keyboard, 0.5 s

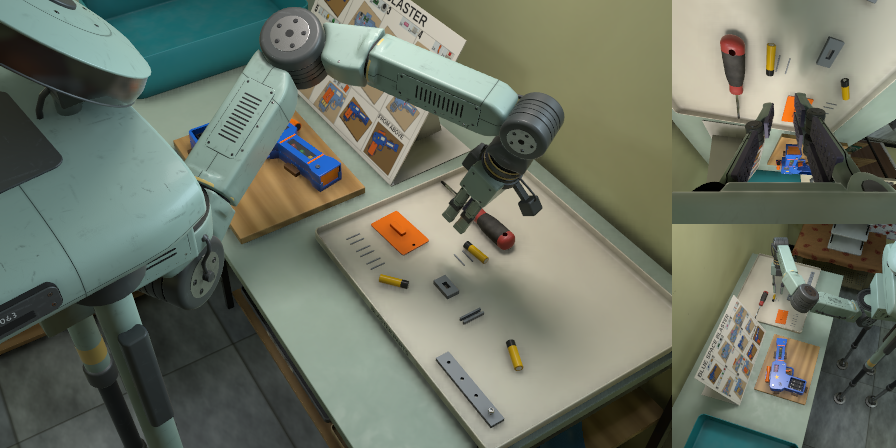R 184 892 911, -26 93 28, -71 2 -70, 26. Base. Camera 1004, -2 71 71, 100 3 0

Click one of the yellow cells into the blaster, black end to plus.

> a92 f24 s47 k10 q20 l15
